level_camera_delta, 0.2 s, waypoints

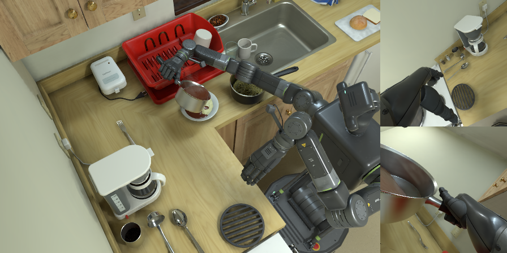R -191 1311 1045, -56 54 -63, -12 -80 -59, 0, tips 64 95 80, 22 30 65, 5 34 68, -11 35 64, -28 39 63. L 165 1110 520, 0 100 0, 86 0 50, 96, tips 15 12 123, 21 -106 124, 4 -106 125, -13 -107 122, -28 -104 102. Camera 1485, -5 85 53, 100 6 0

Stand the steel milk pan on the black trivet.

R501498500499500497500t500500500i500504499m500503495r500501497l500500499 L500500500
